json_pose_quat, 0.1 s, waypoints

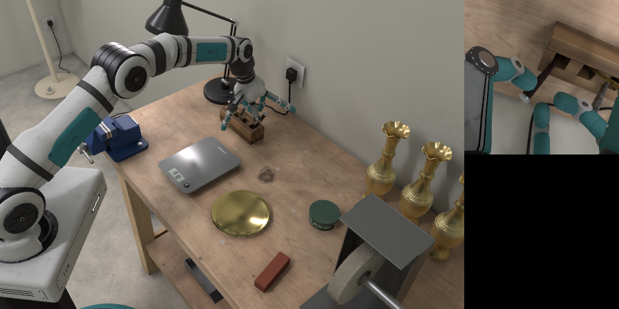R 526 606 107, 25 6 -97, -19 98 1, 26, tips 0 -21 132, 112 -36 129, 12 17 132, -12 17 133, -113 -37 129. Camera 574 -495 986, -8 72 -69, 99 11 0
{"arm": {"position": [0.526, 0.606, 0.107], "rotation": [0.130, -0.096, 0.987, 0.020], "gripper": 0.026, "thumb": [0.000, -0.021, 0.132], "index": [0.112, -0.036, 0.129], "middle": [0.012, 0.017, 0.132], "ring": [-0.012, 0.017, 0.133], "little": [-0.113, -0.037, 0.129]}}

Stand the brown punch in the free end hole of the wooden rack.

{"arm": {"position": [0.516, 0.593, 0.146], "middle": [0.012, 0.016, 0.132], "ring": [-0.012, 0.016, 0.133]}}
